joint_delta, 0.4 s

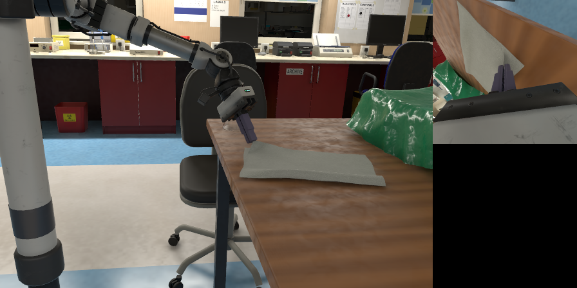R joints -50 87 111 100 -123 -52 -17, 699 -118 36, -15 -60 -78, 19 76 -62, 2. Torso joints 647. Camera -77 -594 305, 76 57 -30, 61 -79 3

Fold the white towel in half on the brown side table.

R480491502510499512497499
